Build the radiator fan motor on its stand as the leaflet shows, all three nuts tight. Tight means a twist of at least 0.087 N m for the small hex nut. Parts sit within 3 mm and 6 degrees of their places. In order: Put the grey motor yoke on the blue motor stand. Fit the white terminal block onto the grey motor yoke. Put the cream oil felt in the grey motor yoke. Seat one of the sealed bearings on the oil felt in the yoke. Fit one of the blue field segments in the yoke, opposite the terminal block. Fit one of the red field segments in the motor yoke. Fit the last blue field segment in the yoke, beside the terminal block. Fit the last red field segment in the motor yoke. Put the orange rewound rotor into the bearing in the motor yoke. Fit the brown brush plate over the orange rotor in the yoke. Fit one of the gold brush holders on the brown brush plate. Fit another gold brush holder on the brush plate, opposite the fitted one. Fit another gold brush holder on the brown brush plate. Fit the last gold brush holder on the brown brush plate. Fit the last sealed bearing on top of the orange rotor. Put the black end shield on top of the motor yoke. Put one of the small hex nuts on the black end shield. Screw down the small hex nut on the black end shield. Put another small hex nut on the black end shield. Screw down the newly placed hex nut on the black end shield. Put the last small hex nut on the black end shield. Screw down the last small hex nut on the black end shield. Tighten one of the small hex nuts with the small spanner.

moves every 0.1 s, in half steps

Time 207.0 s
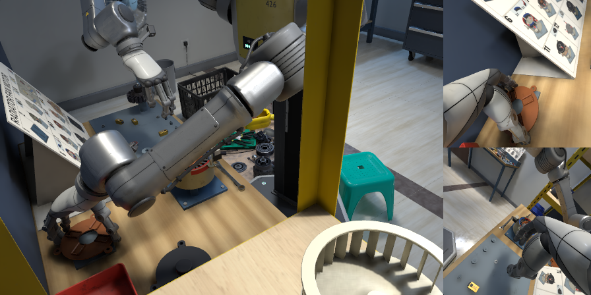C534 R456606458500600500562500421055t513515634i526586635m506586635r489543571e413515548 L425635380501600500599499484104t509510633i525391635m506389635r489391631e527558398

Lt499497501i500499500m500499500
Lt499489502i499503500m500501500
Lt500485502i499508501m500504500r500503501
Lt499486501m500505500
Lt500481504i500511503m500511501r500505501
Lt500481504i500512503m500512501r500504501
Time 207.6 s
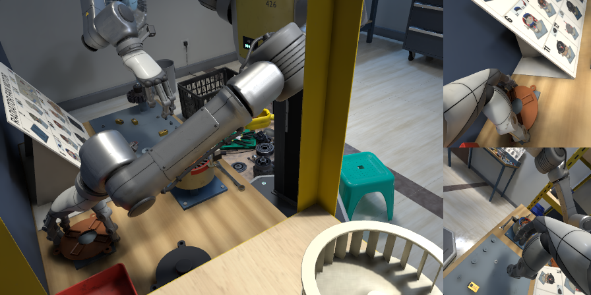C534 R456606458500600500562500421055t513515634i526586635m506586635r489543571e413515548 L425635380501600500599499484102t509508633i525391635m506388635r489390631e527558398

Lt500480503
Lt500479503i499509502m500509501
Lt500479503
Lt500479503
Lt500479503i499509501
Lt500479503
Lt500479503
Lt500479503
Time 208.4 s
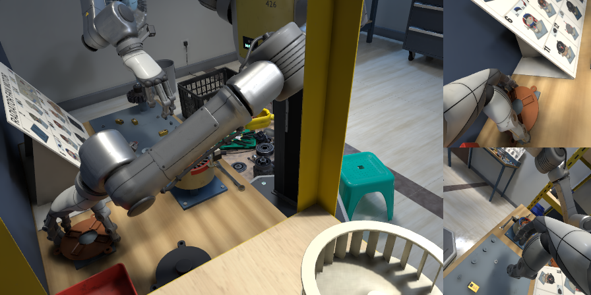C534 R456606458500600500562500421055t513515634i526586635m506586635r489543571e413515548 L425635380501600500599499484101t509508633i525392635m506389635r489391632e527558399

Lt500479503
Lt500479503
Lt500479503
Lt500479503
Lt500479503m500510501
Rt500499501i499502501m500499500 Lt500479503r501502500
Rt499494502i498508502m499489497 Lt500479503
Rt498485501i495514501m499469477 Lt500479503i498509502
Rt497479499i494520499m500464456 Lt500479503r500503501
Rt497481498i494518498m501477457 Lt500479503
Ri495511498m501491473 Lt500479503
